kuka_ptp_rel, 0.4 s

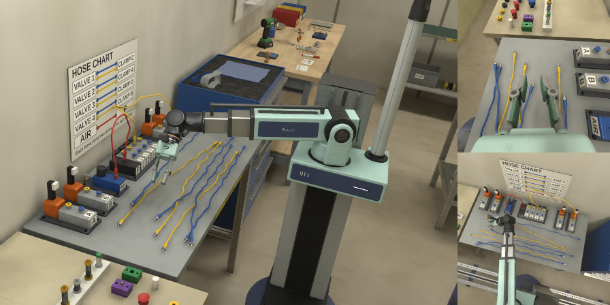R joints 72 84 59 68 52 -79 92, 405 -532 147, 77 10 -62, 13 -99 0, 25. Torso joints 706. Base. Camera 1712 34 1020, -86 -22 -46, -30 94 12

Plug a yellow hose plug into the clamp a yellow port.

PTP_REL {A1 -0.21, A2 -5.09, A3 2.0, A4 1.9, A5 3.10, A6 3.98, A7 -3.95}
